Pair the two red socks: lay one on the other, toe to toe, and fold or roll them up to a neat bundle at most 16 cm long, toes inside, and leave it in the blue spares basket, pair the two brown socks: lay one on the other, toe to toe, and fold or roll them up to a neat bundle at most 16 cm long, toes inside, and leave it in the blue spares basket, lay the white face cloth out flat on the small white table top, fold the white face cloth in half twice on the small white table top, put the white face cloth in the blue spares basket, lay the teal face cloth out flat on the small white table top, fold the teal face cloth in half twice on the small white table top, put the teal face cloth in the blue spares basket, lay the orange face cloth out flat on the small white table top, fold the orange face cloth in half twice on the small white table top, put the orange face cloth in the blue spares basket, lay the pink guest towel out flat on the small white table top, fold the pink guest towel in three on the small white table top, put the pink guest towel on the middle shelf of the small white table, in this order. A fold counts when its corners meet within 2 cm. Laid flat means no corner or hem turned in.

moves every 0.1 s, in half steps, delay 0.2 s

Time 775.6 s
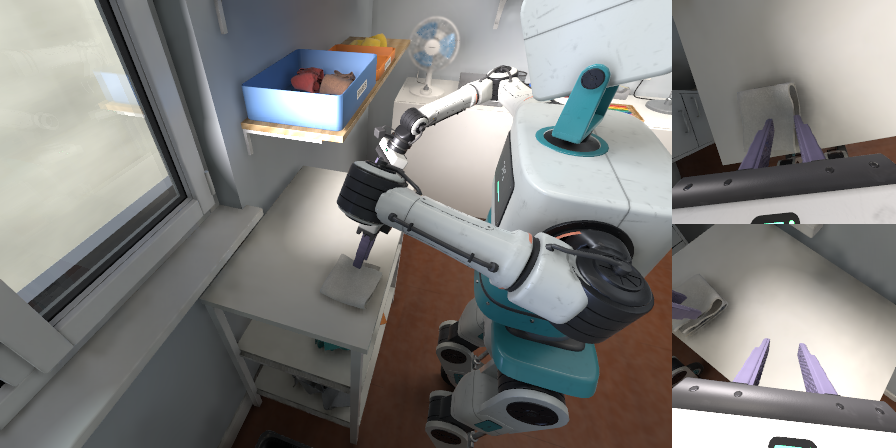C541 R519659472454588494480496598050e621589507 L513676414478597487543521588038e512576356

L478462463520504498500
L473472453518508498504
L475480447514510500500
L478484445512508503500
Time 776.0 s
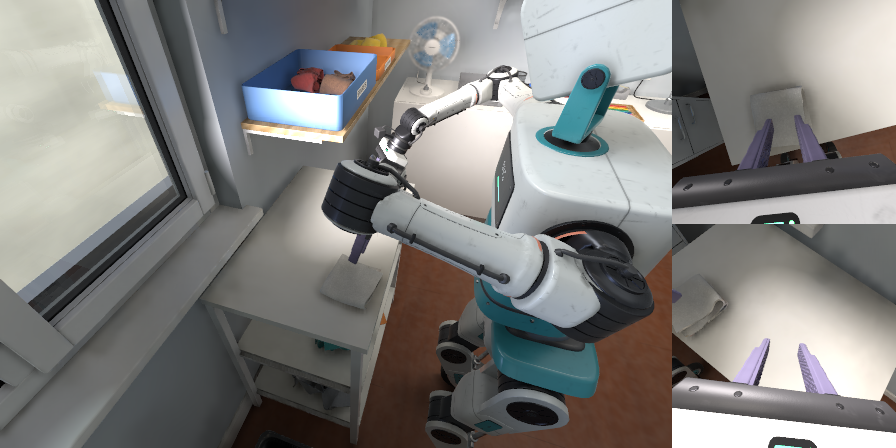C541 R519659471454588494480496598050e621589507 L509666408478598501545509589042e507567342

L474488443509506507500
L472492445507506507500
L477496455508506505500e501492436
L485498468506504505505e503492456
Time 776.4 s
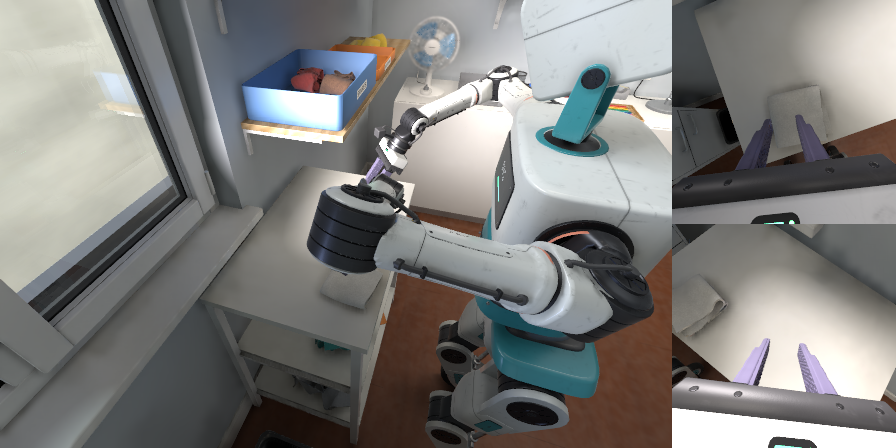C541 R519659472454588494480496598050e621589507 L504663396475596512551503586042e503564323

L494500483
L498500496
hold
L500500500500500500497
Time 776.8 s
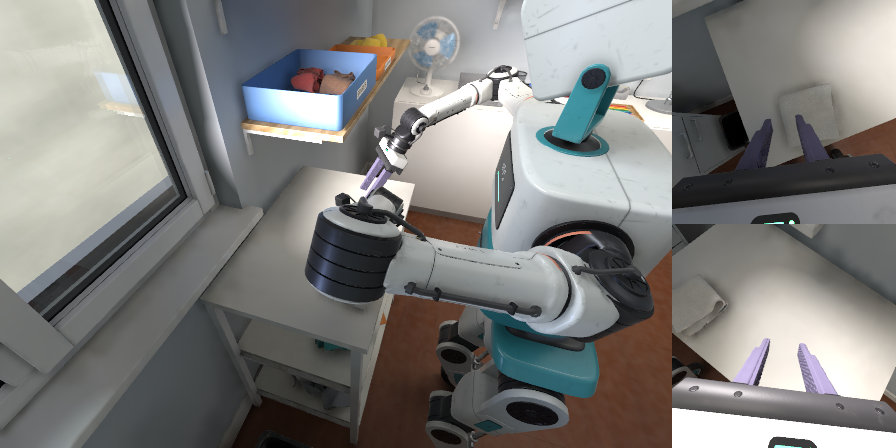C541 R519659472454588494480496598050e621589507 L501662390473595516553501585043e503563312

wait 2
R500504478500490500505 L489498489500502500500
R499508452500480498504 L478496476502504502500
R501510430503474494500e458494501 L472496463504506504500
R503512418503468492506 L468498456503508506500
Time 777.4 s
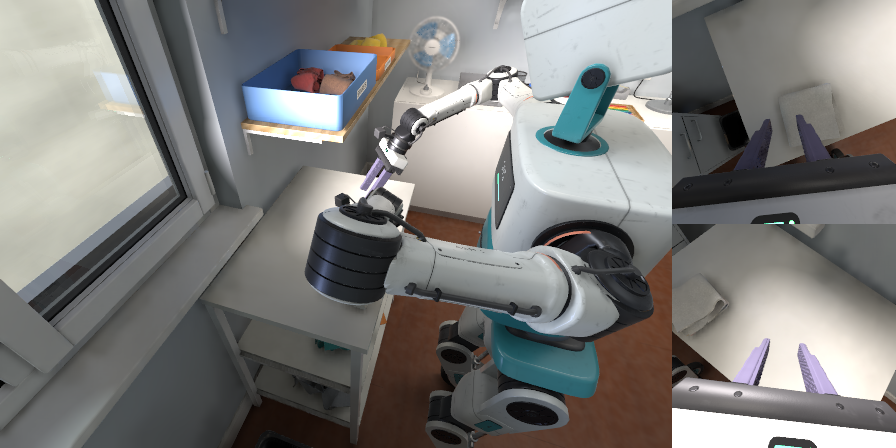C541 R519660470454588492477496597050e620589507 L500662389473595516553501585044e503563311

R505512416503466492500 L466498458503510506500
R507514416503466492503 L466498458504508504500
R507516418505466490500 L468496460504508504500e516526429
R507518420505466490500 L468496462503510506500e518534427
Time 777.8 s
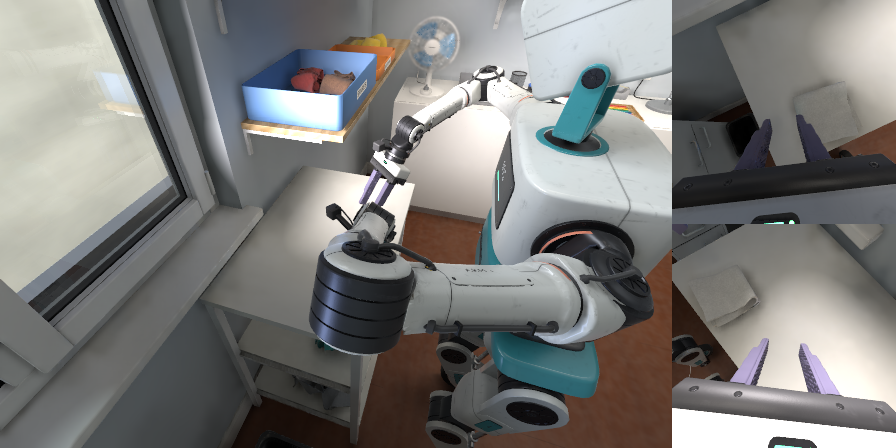C541 R520662453461591484455496589054e609589506 L493661380470593520558501581044e505564298

R506518422507468491500 L468498464503510506500e519528438
R508518424509468491500 L471498469504510504500e520526446
R508514426509468491500 L475500473504510504500
R508512428511468489500 L475500473504510502500e523522456
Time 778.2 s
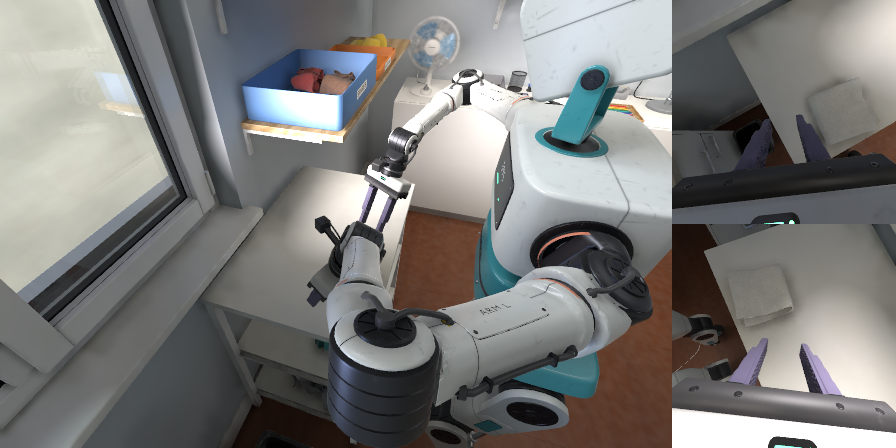C541 R521666435472594480434496575057e593590503 L486660372468592525564501577044e509569283

R505514430513470489500e415494451 L475500473504510502500e523526458
R505520432513470491500e416496443 L477500473504510504500e522522462
R503536438515472492500 L475500473505512507500
R504550448515476492500 L475500473505512507500
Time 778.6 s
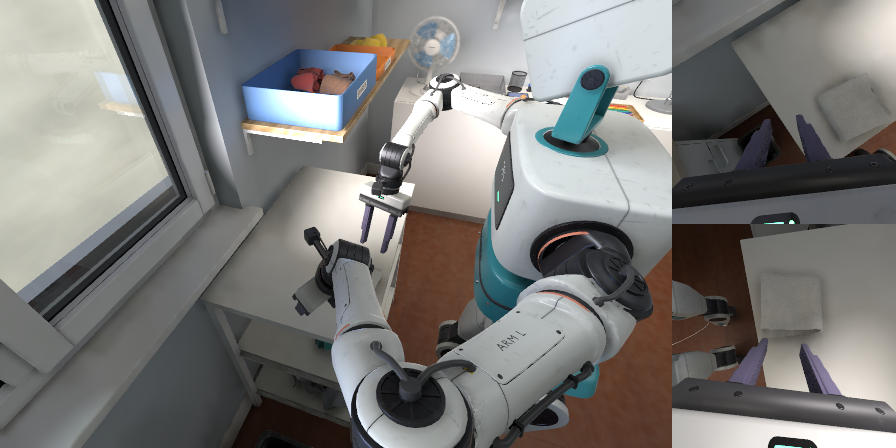C541 R522670418485597483418497557057e574589494 L481660366469590530570500572044e513575273

R504550466511484495500 L480500480506510505500
R503544486504492496500 L489498489504506502500
R502526496 L496498498502502502500
hold
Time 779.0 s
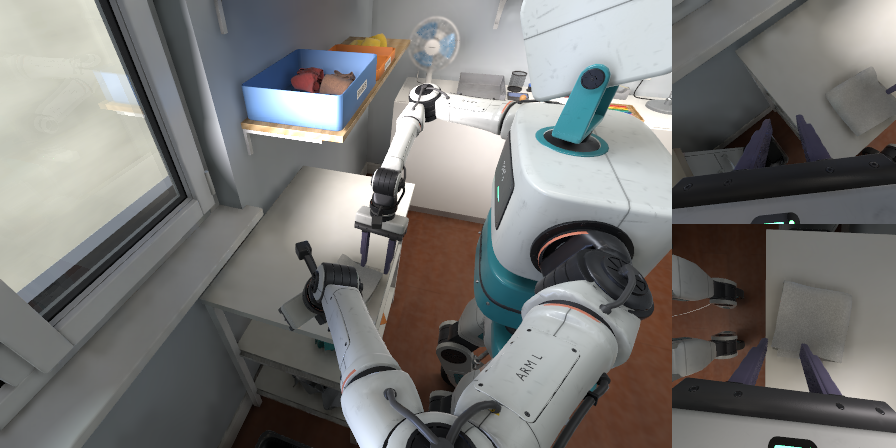C541 R523679407493599491409497540057e560593481 L475660361468587536576501565044e519577265

hold
hold
R500504502
R500506502502500500491
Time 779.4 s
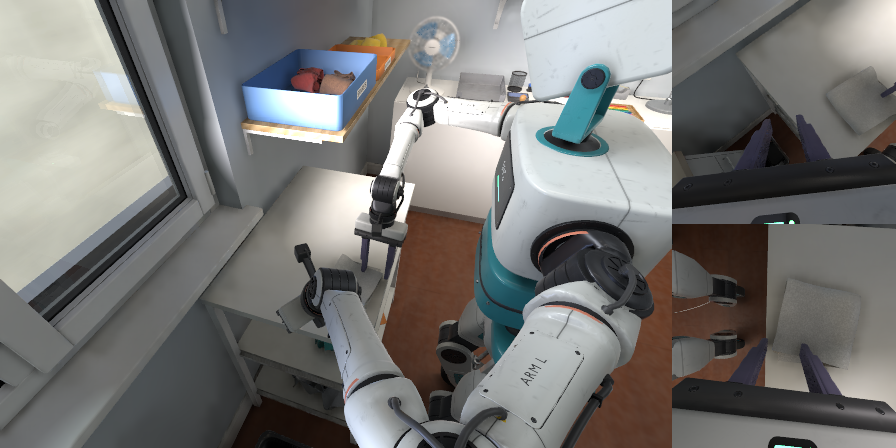C541 R523682406494599491408498539057e559595480 L475660360467587538576501565044e519578264

R500504502
hold
hold
R498500500500500500490
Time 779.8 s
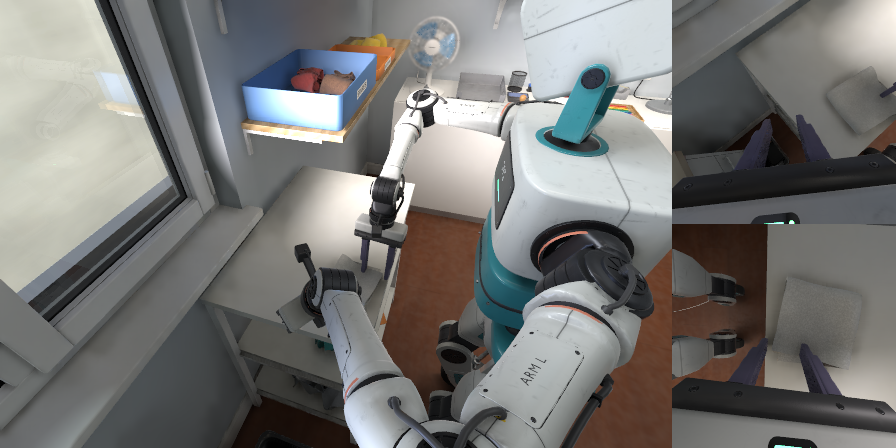C541 R523683406494599492408497539048e559595480 L475660360467587537576501565044e519578264

R494502501
R491502505500500500490
R491500505498500500490
R492500503498500500492
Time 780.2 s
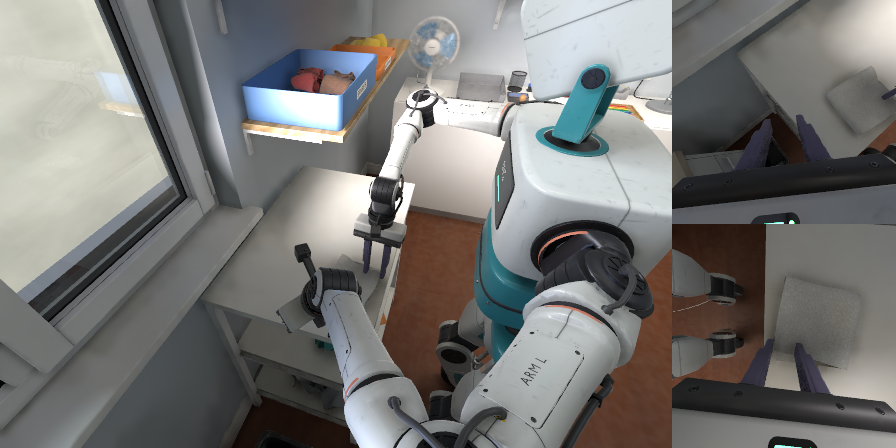C541 R522684407494599492408497539029e559595480 L475660360467587537576501565044e519578264

R492498503
R491498505500500500490
R489496505502500502490
R489496505502500502495
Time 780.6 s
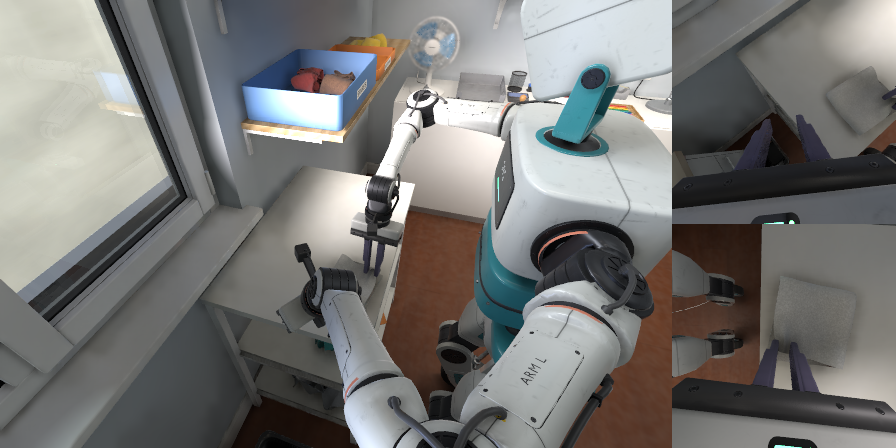C541 R520683408494599491408498539011e559595480 L475660360467587537576501565044e519578264

R490498503500500500495
R490498503
R489498505
R489498507
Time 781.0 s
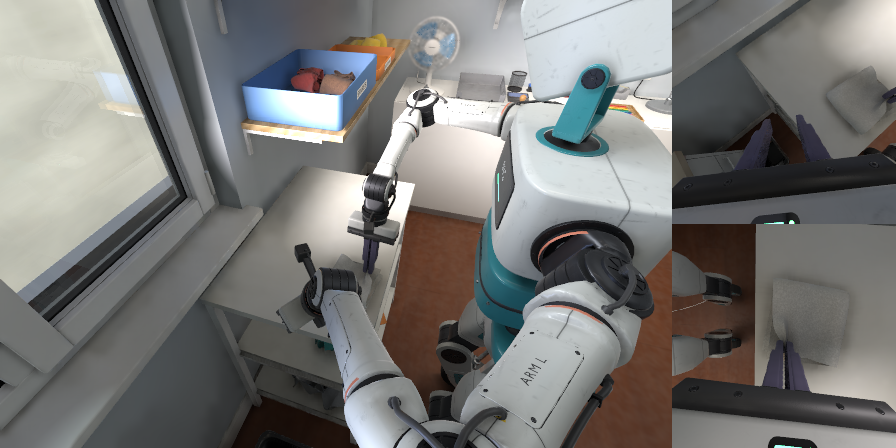C541 R518683409493599492408497539004e559595480 L475660360467587537576501565044e519578264

R494500503500500500490
hold
R500500500
hold
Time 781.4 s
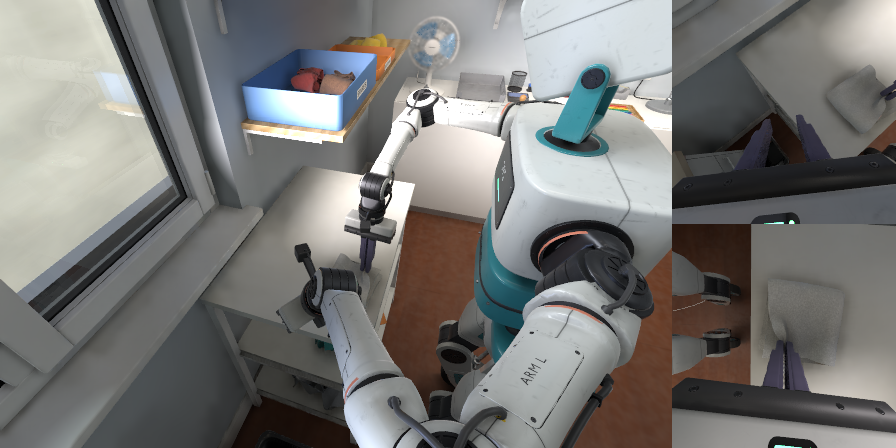C541 R517682410493599492408497539004e559595480 L475660360467587537576501565044e519578264

hold
R502500500500502500500
R504500500498502502500
R508498503
R510494505498500502500
R507494507
R507494507498500500500
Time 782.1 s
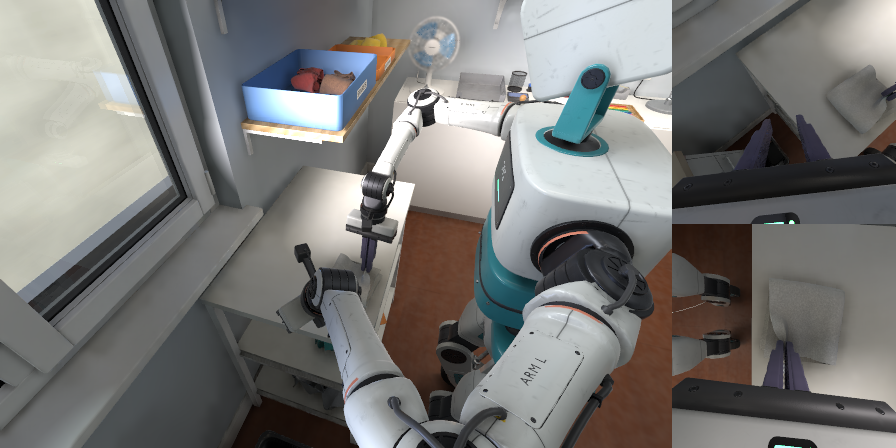C541 R518682410492599491408497540004e560595481 L475660360467587537576501565044e519578264

R508496505498500500500
R506496505
R502498502498500500500
hold
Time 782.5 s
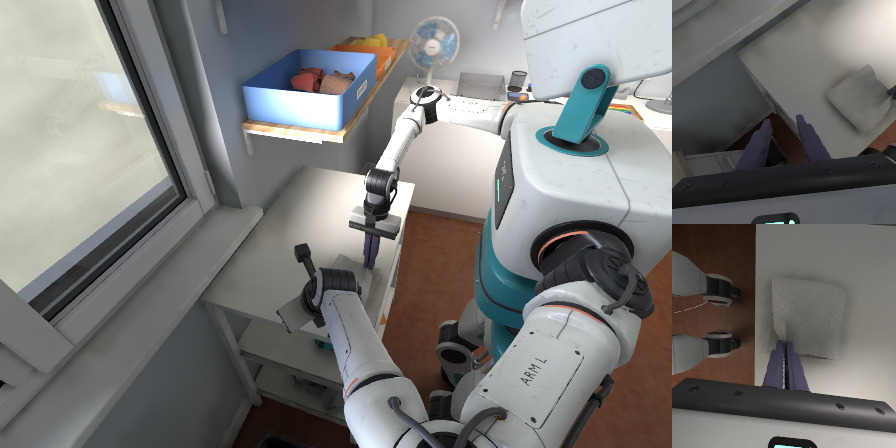C541 R519681411492599489408497540004e562594484 L475660360467587537576501565044e519578264

R500500500
hold
R502498500500500500515
R506492499500500500504
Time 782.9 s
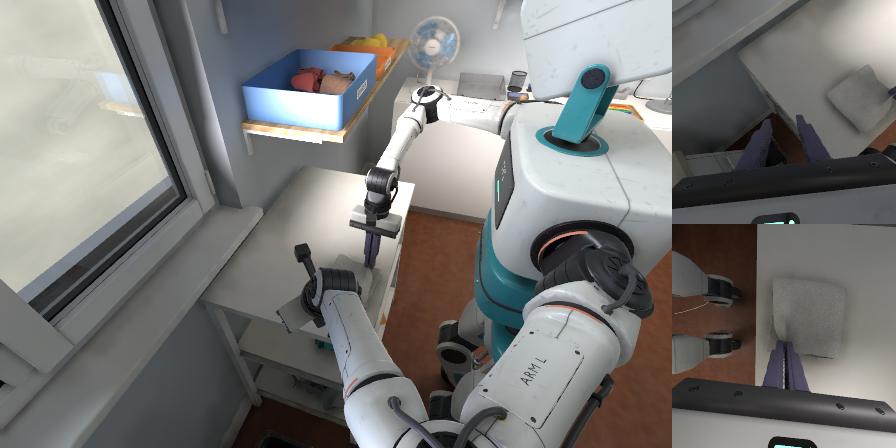C541 R520681411492599489408497540004e563594484 L475660360467587537576501565044e519578264

R508486497500502500540
R511480495
R511476493498504502530
R506472497498506502500
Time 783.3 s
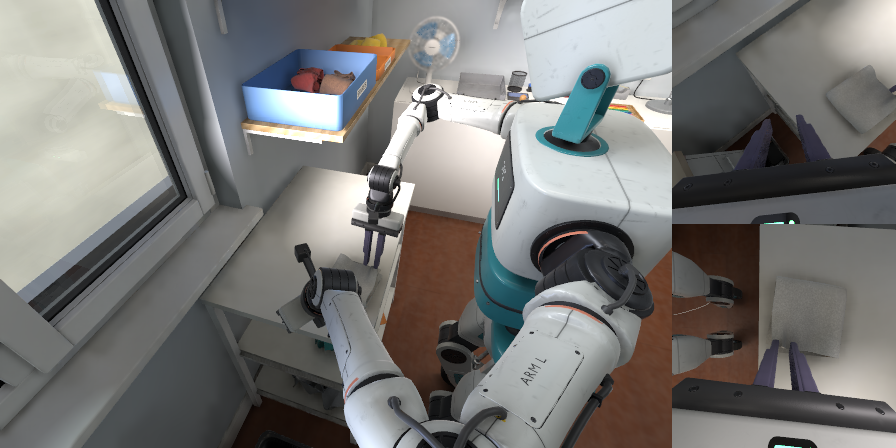C541 R521678411492599489409497541019e563593485 L475660360467587537576501565044e519578264

R498470500496510502540e507478509
R492468499494516501540e509482509
R490468499494520503540e513488513
R488474499493524505540
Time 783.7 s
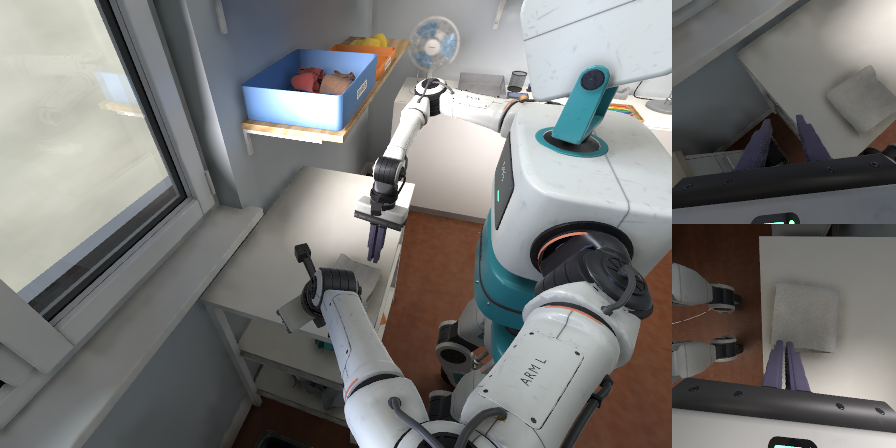C541 R521671410489598486412497548006e565589487 L475660360467587538576501565044e519578264

R486480497491528505540
R485482494491530505532
R488488495493528505500
R490492497496522504500
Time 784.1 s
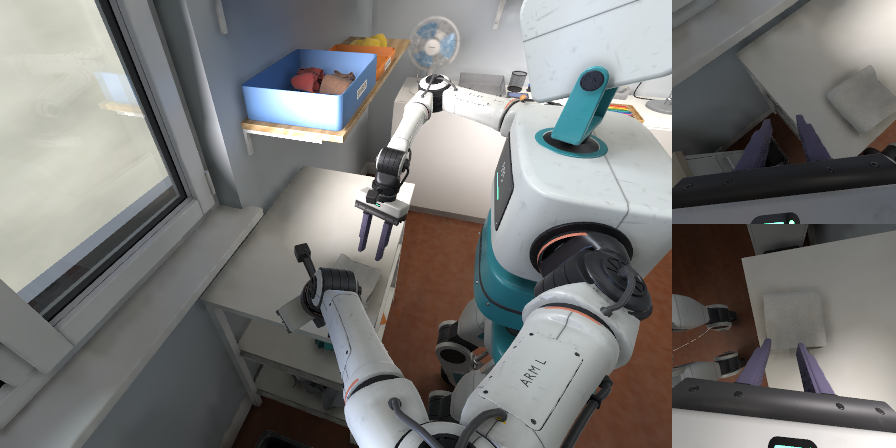C541 R518666410483597484422497563046e567588489 L475660360467587537576501565044e519578264

R492494499498516502500
hold
hold
hold
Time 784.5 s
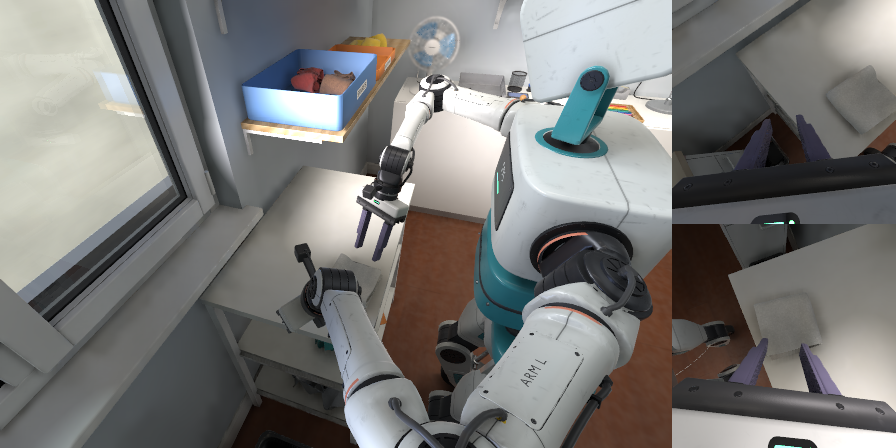C541 R516665410478596484433497574056e568588489 L475660360467587537576501565044e519578264

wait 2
R496500498500510502500
R494502495498518504500
R491502491497526506500
R487502491497532508504
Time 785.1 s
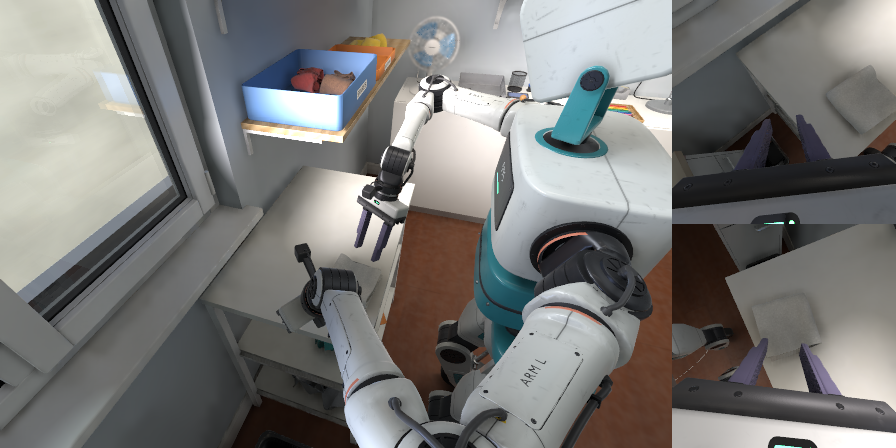C541 R516665410476596485437496577056e568588489 L475660360467587537576501565044e519578264

R485500488497532510500
R487500489497532510500
R487504489499534512500
R485506488501534512500
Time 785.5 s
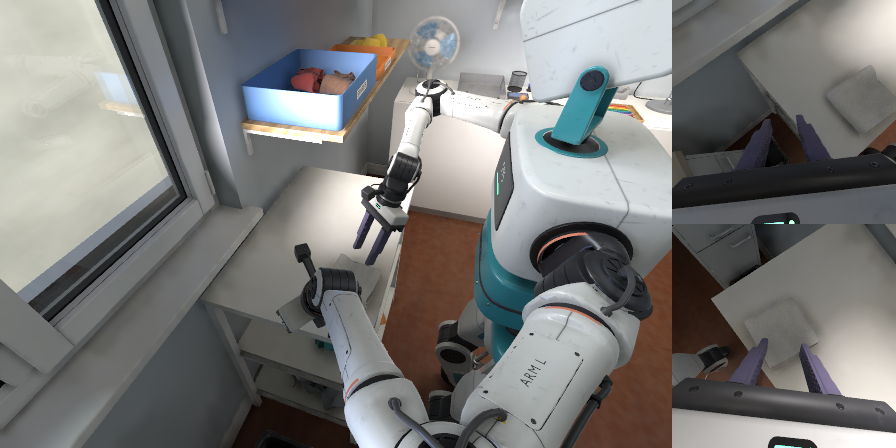C541 R513665408467594489456495590056e565591487 L475660360467587537576501565044e519578264

R483504486501532512500e470512465
R482504484501532512500
R482506482502532514500
R484508482502532514500
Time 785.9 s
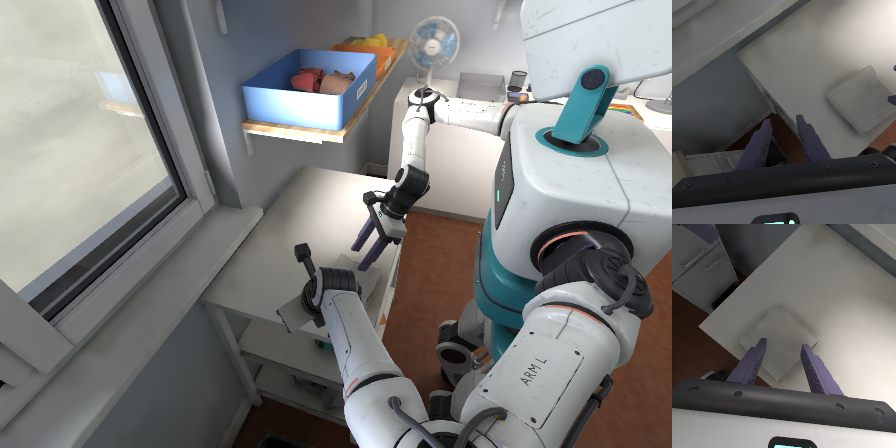C541 R510665405457591499481492598060e560594481 L475660360467587537576501565044e519578264

R482508484504532515500
R482510484507532513500
R482510480509530513500
R482510476511530513504e467516418
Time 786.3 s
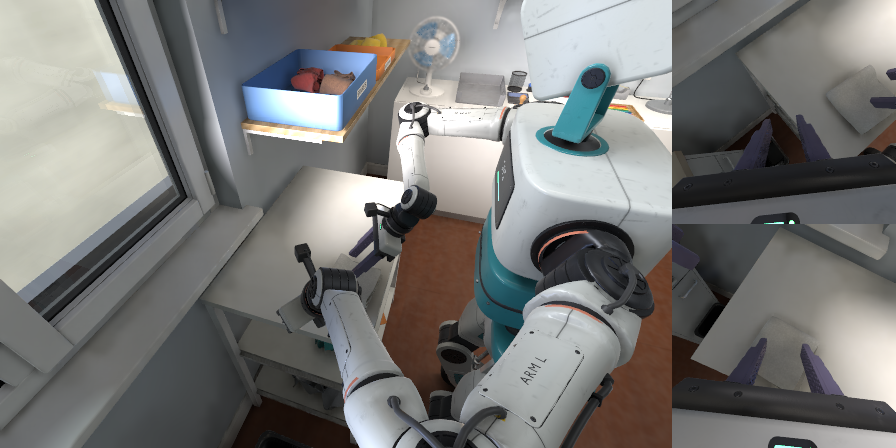C541 R506667401450585513506488599060e552600470 L475660360467587537576501565044e519578264

R483512474510530515500e468506408
R480518476512528515500e472500402
R480532480513524511500e480498407
R482544484511520509497e490510421
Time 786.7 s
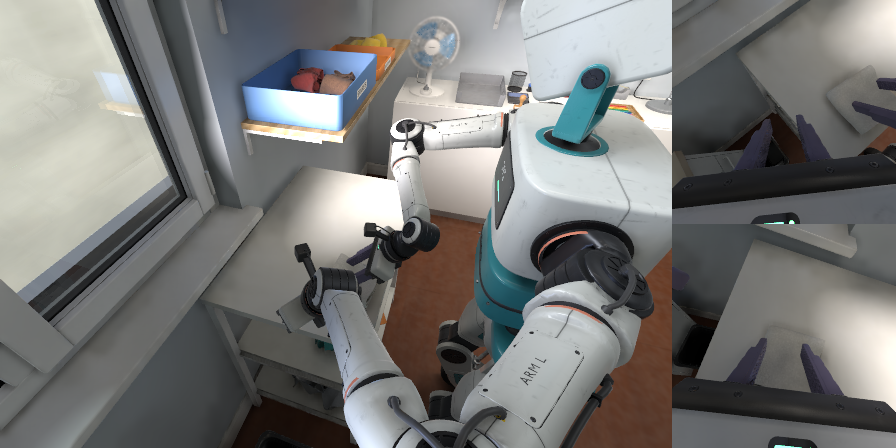C541 R502670396446578532531483594061e545603452 L475660360467587537576501565044e519578264

R489548491506512505500e499520450
R496544498e504522482
R500526502 L500500500
hold
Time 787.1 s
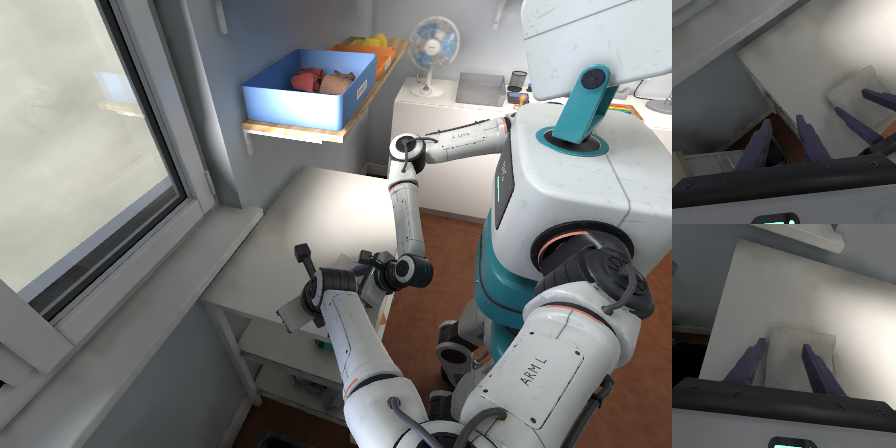C541 R499679393447573544543478587064e542605435 L475660360467587537576501565044e519578264

hold
hold
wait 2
R500506498
R500516500
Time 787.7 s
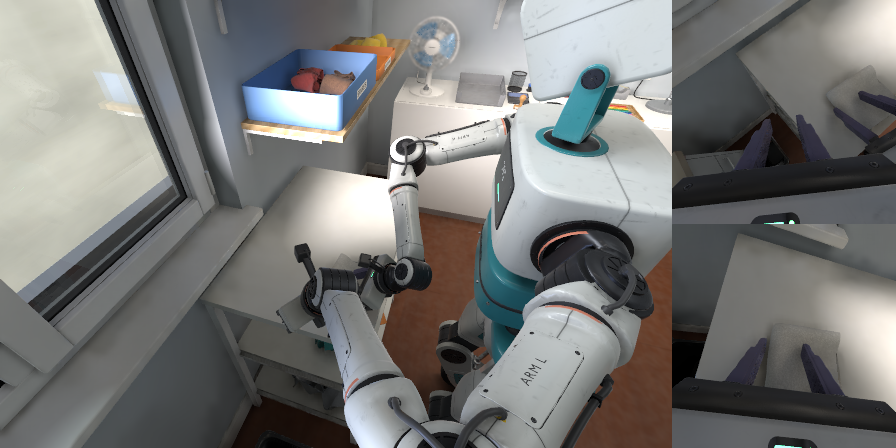C541 R499681394447573543543479588061e542607435 L475660360467587537576501565044e519578264

R500518500
R500512500
R500506500
R500504500
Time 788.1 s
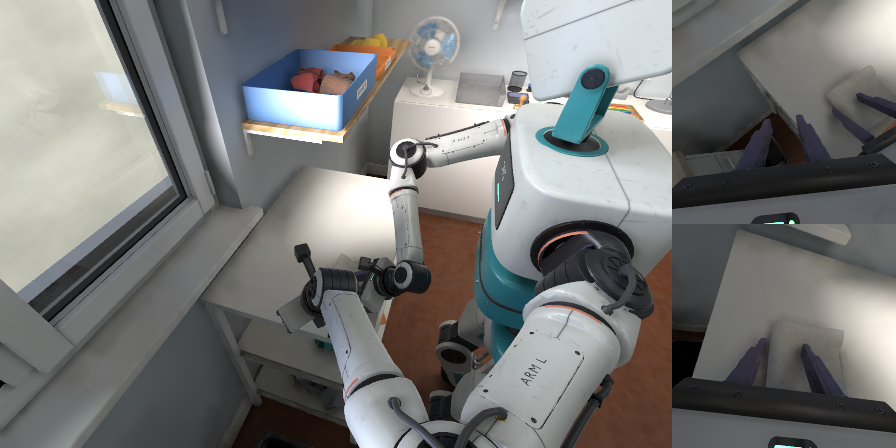C541 R499684394447573544543479588061e543609434 L475660360467587537576501565044e519578264

R500504500
hold
R500502500500500500493
hold
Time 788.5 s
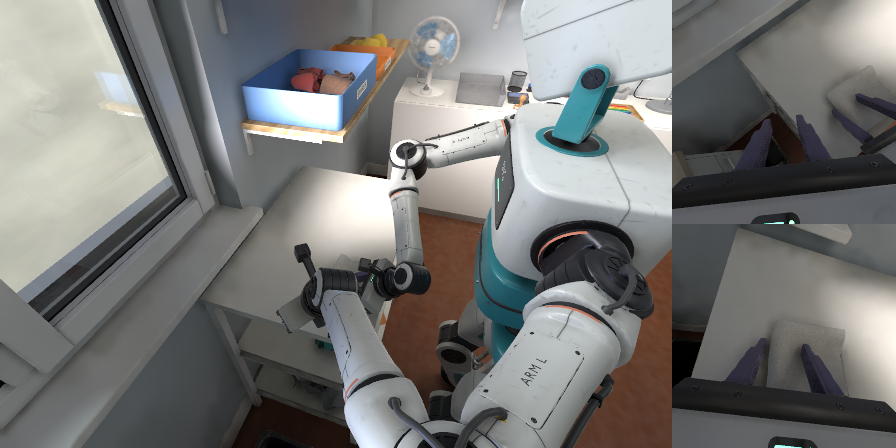C541 R499685394447573544543479588061e543609434 L475660360467587537576501565044e519578264

hold
hold
hold
R500502498500500500497
R500504498
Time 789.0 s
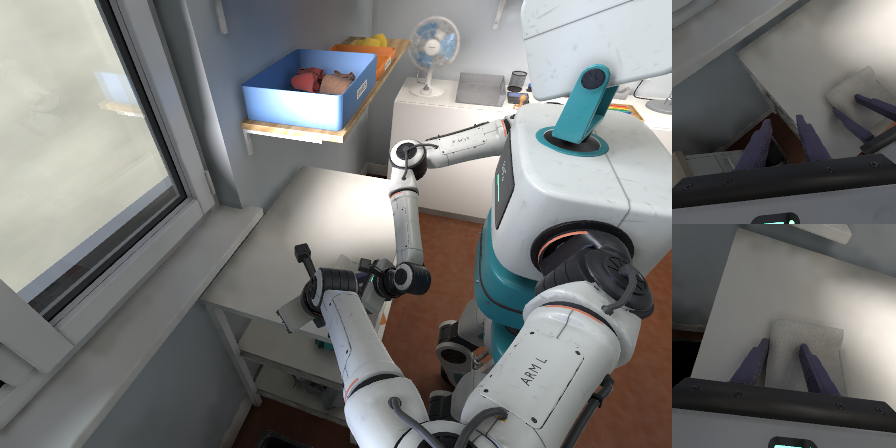C541 R499685394447573544543478588054e543609434 L475660360467587537576501565044e519578264

hold
R502502502498500500493
R504502504
R503504506498500500492
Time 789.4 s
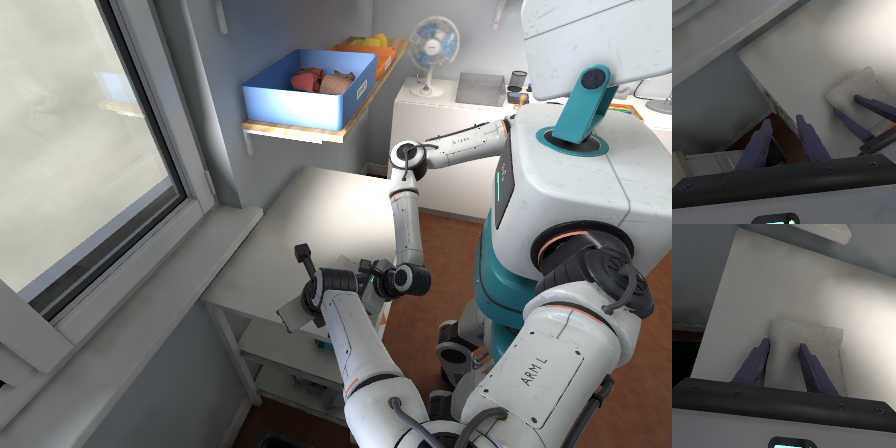C541 R499685394447573544543478588045e543609434 L475660360467587537576501565044e519578264

R503504510
R503504510500500500492
R505504511
R505504511500500500490
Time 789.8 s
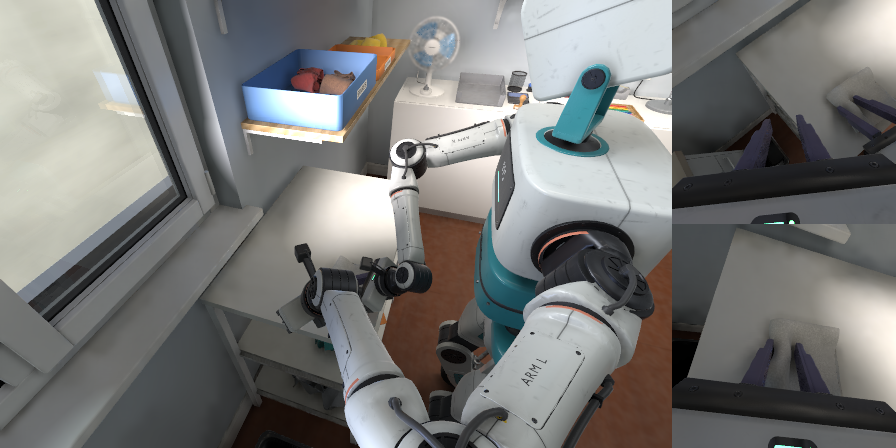C541 R500685395447573544543479588031e543609435 L475660360467587538576501565044e519578264

R505504511498500500490
R505506511498500498490
R505506513500500498490
R505504513500500498491
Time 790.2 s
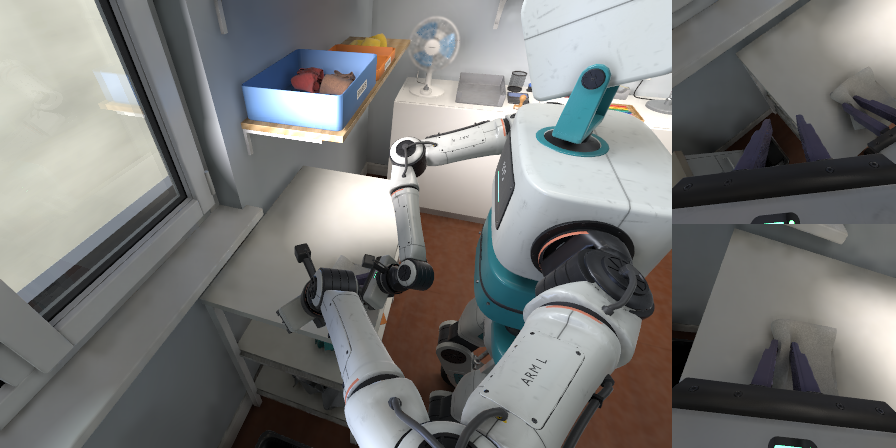C541 R501685397446572543543479588017e543609437 L475660360467587538576501565044e519578264

R505504513
R505504511
R505504511
R503504510
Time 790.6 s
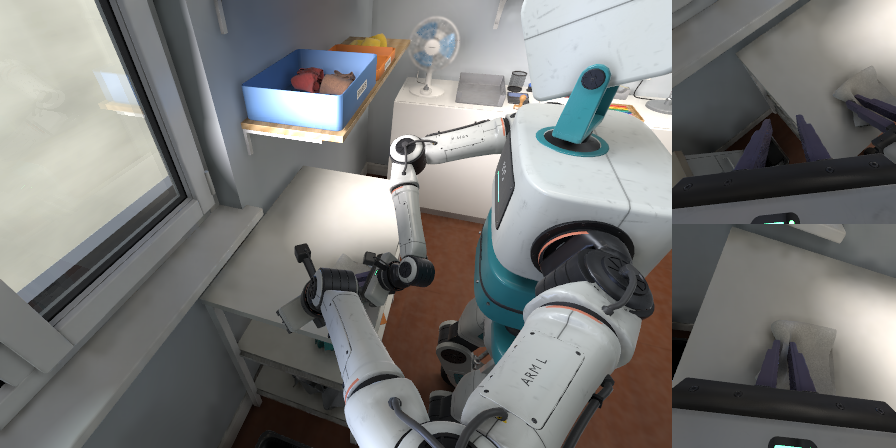C541 R502685398446572543542479588015e543609439 L475660360467587537576501565044e519578264

hold
hold
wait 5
R503488508496502502500
R506470515494502503500
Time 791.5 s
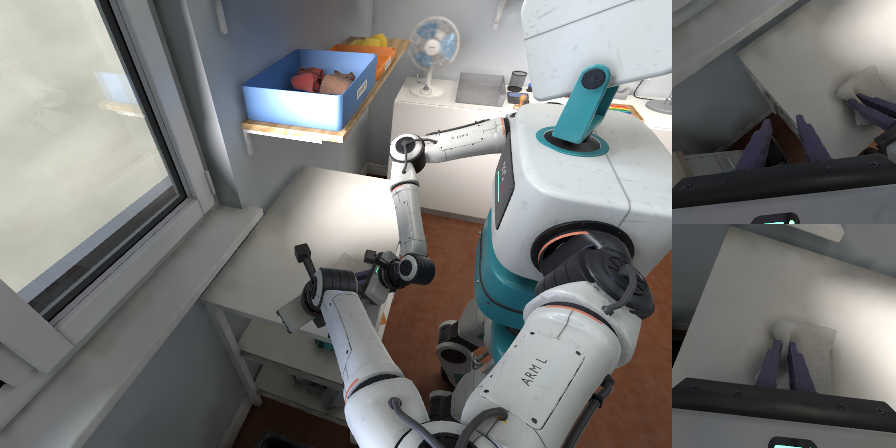C541 R502685399446573543542479588015e543608440 L475660360467587537576501565044e519578264

R506450519492500503500e494448536
R506436523489500505500e494432538
R507432527487500507500e503442549
R507436531487500507500
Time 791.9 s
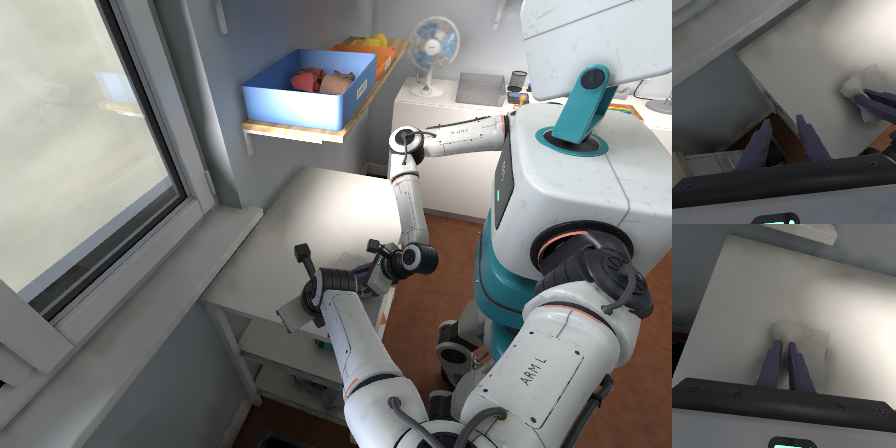C541 R503676403445573539543485589014e543599448 L475660360467587538576501565044e519578264

R503436532491500507500
R501436532493498505500
R499434532498498504500
R495434532500498504500
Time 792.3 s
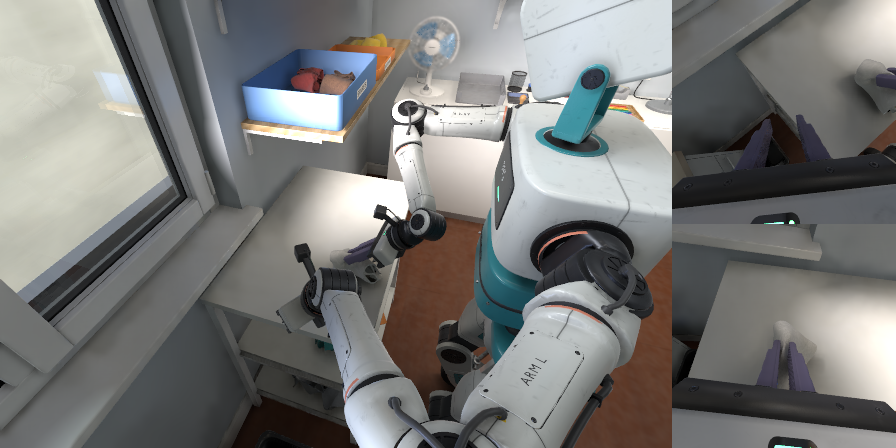C541 R505662410441574533543494590014e546589461 L475660360467587538576501565044e519578264

R486436533e520452534
R478440534502500504500
R474442533502498504500
R473444531502498504500
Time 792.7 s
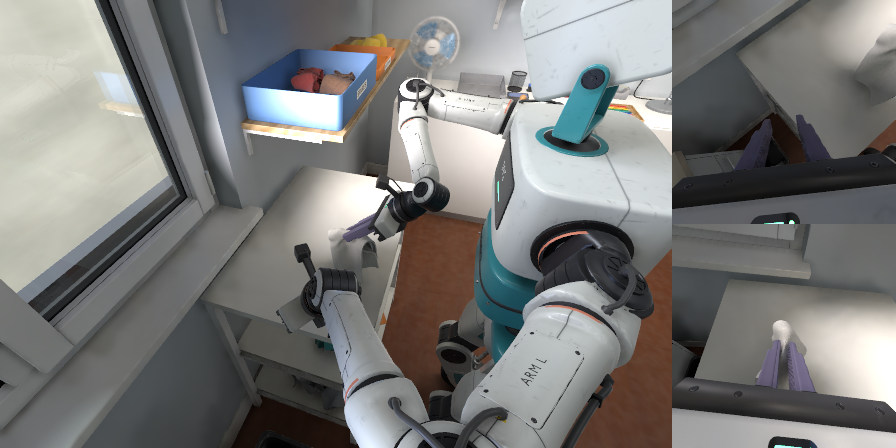C541 R503648417438572531542496591014e551579469 L475660360467587538576501565044e519578264

R473452523502500504500
R480466516502500504500
R489482509
hold
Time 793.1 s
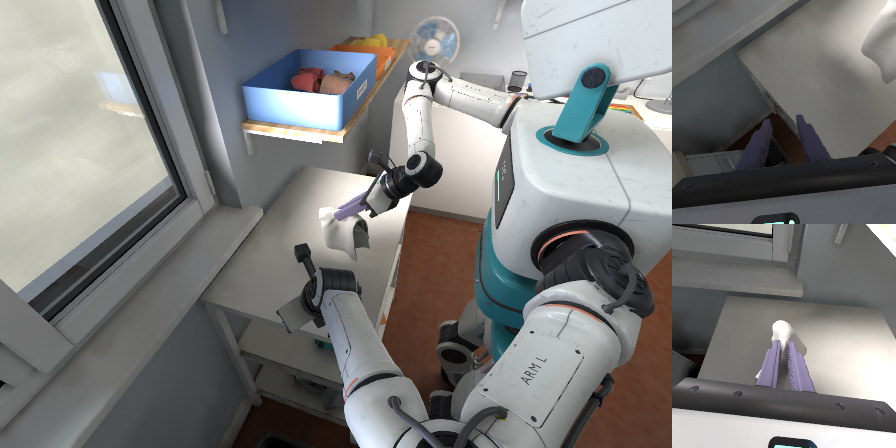C541 R498638422437570532541496591014e555574474 L475660360467587537576501565044e519578264

hold
hold
hold
hold
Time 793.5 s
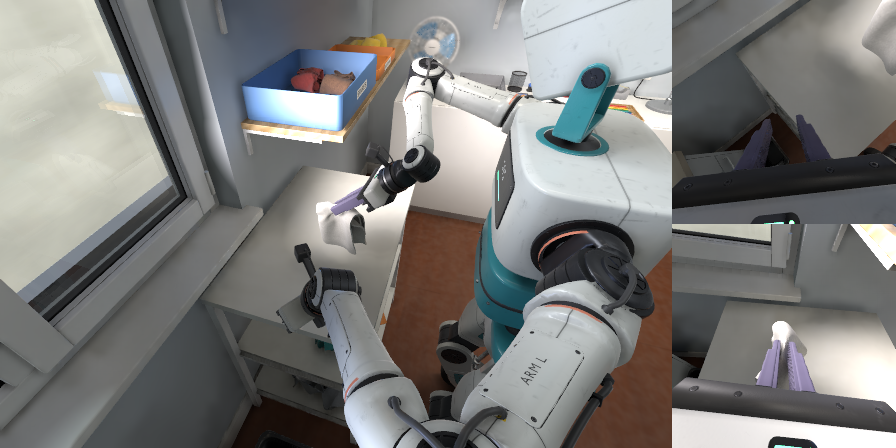C541 R497635424436570532541496591014e556573475 L475660360467587537576501565044e519578264

hold
hold
hold
hold
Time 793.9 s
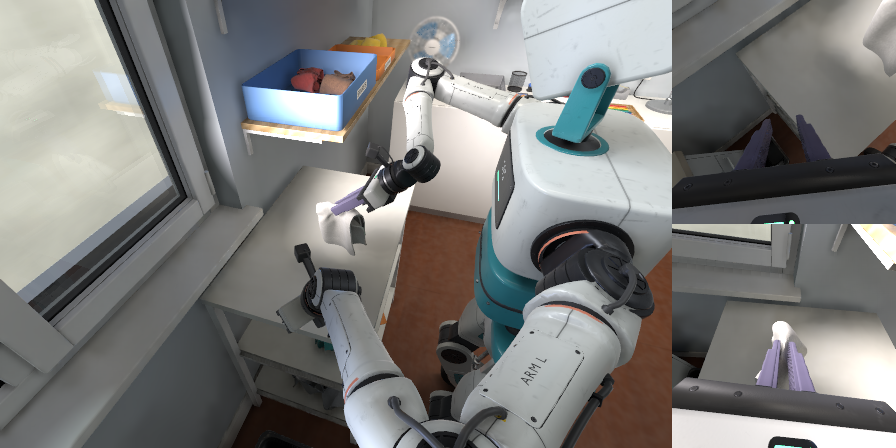C541 R497635424436570532541496591014e556573475 L475660360467587537576501565044e519578264

hold
hold
hold
hold
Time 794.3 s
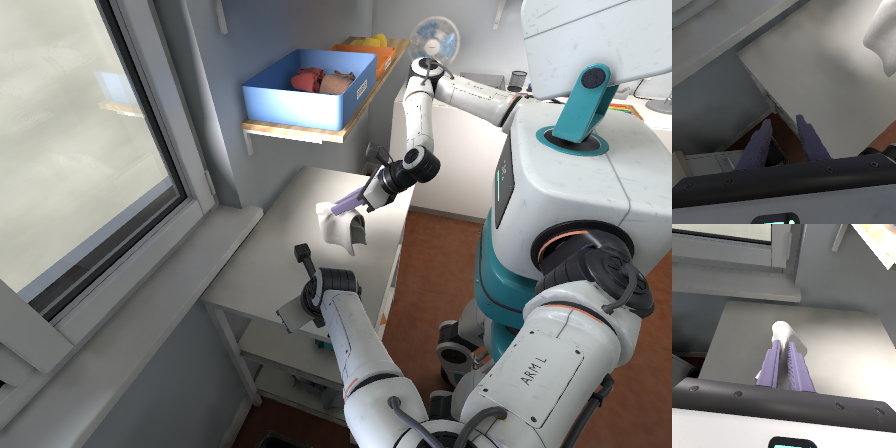C541 R497635424436570532541496591014e556573475 L475660360467587537576501565044e519578264

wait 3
R490478501
R479454506502500502500
R473430511502500504500e514462501
R468416517501500506500e521454508
R468410519503500508500
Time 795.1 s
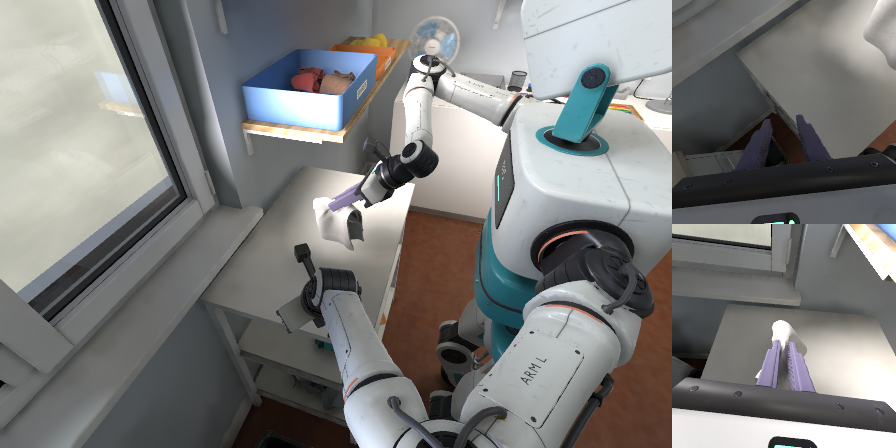C541 R495630424435569532541496591014e556571475 L475660360467587537576501565044e519578264

R472412519503500508500
R478414520503500508500
R482412518503500508500
R484408518505500511500e524462505
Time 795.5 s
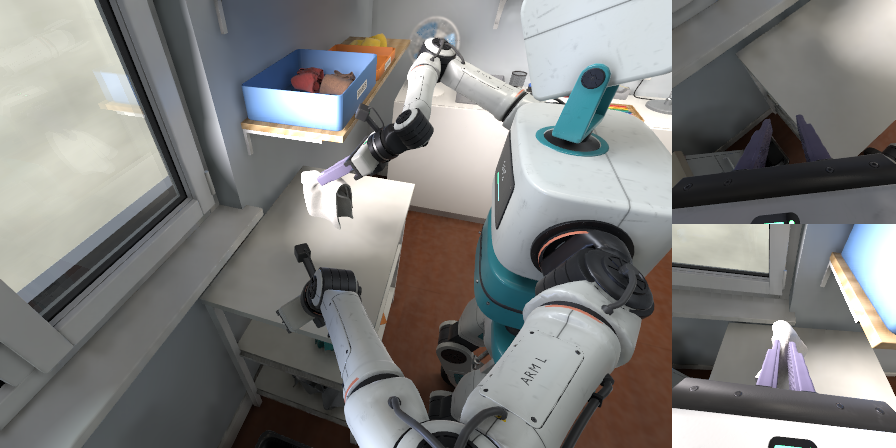C541 R488612428432565534541496591014e561562477 L475660360467587537576501565044e519578264

R484406520505500511500e526462505
R484408520503500510500e526468505
R484412522503500510500
R486410523505500513500
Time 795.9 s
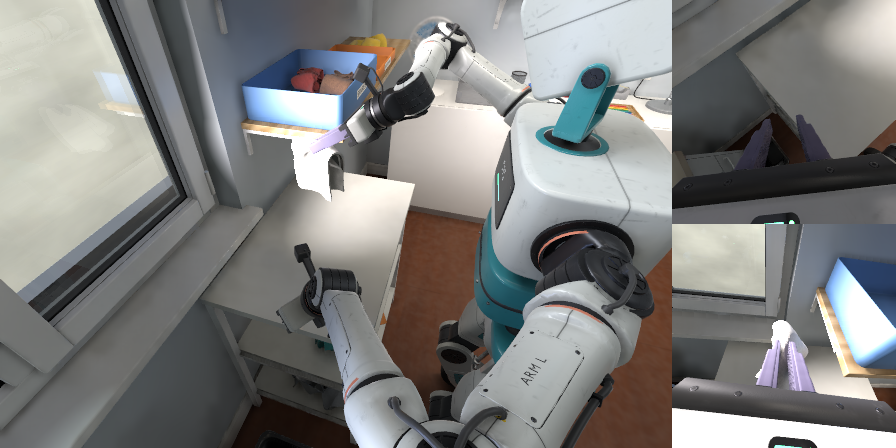C541 R485592432428559536542496591013e566554478 L475660360467587538576501565044e519578264

R489406523507500513500
R491406525507500513500
R493408531505500513500
R494412538504500515500e533480514
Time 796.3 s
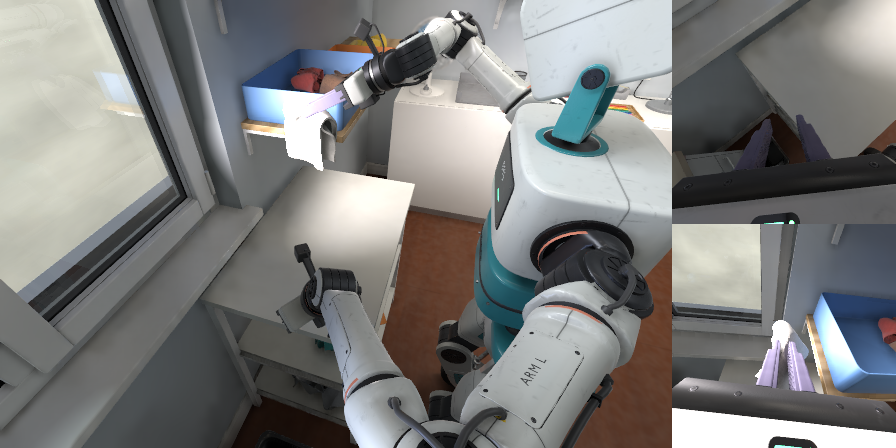C541 R482572437423552538542496591013e571549479 L475660360467587537576501565044e519578264

R498418542506500515500
R500432556506500515500
R501446568504500515500
R505464581505500513500
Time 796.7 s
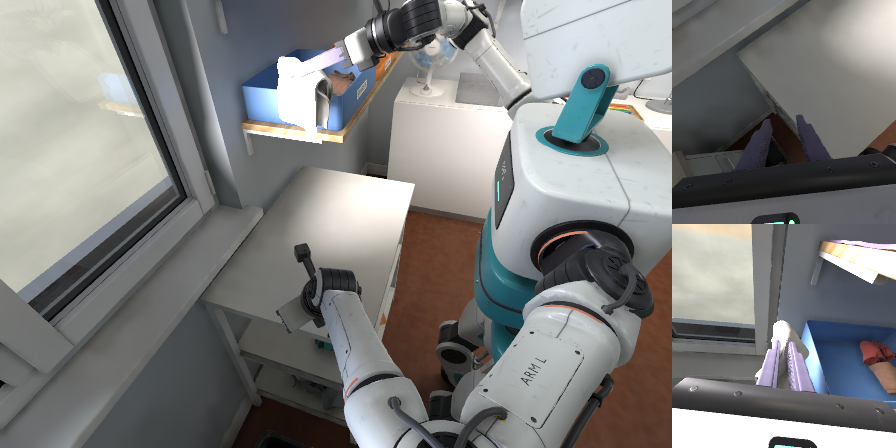C541 R481552445419543540543496590013e577545481 L475660360467587538576501565044e519578264

R513480586505500509500
R513492590503498506500
R511504590e554534542
R507526585e550536538
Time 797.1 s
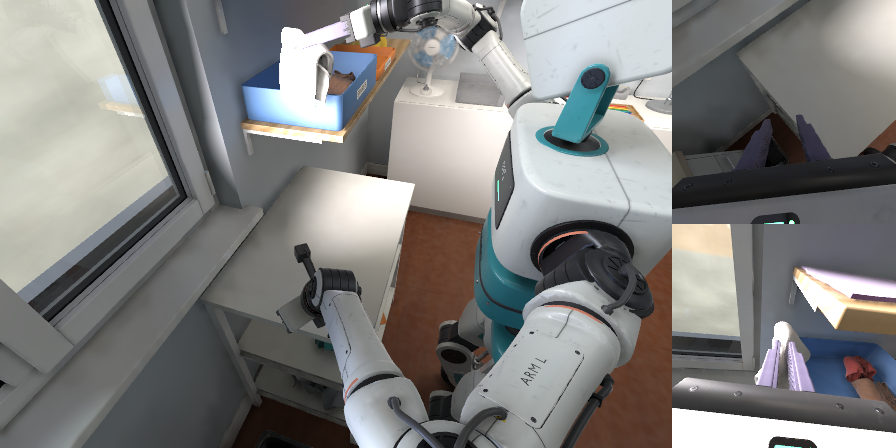C541 R483544462416534541543496590013e587549490 L475660360467587538576501565044e519578264

R506546575
R504550557
R502540536
R500522516
